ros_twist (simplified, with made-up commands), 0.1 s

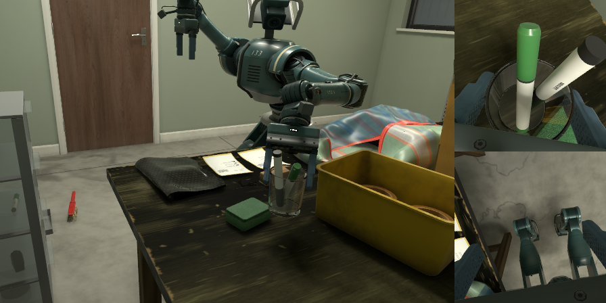R 414 41 314, 0 0 -100, 0 -100 0, 110. L 459 747 131, 42 51 -75, 77 -64 0, 79. Camera 905 1284 450, -45 -82 -36, -88 46 5

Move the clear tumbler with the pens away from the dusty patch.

right_twist: {linear: {x: 0.000, y: 0.000, z: 0.000}, angular: {x: 0.00, y: 0.00, z: 0.00}}
right_gripper: {position: 0.110}
left_twist: {linear: {x: 0.019, y: 0.110, z: -0.102}, angular: {x: -0.07, y: -0.01, z: -0.13}}
left_gripper: {position: 0.073}
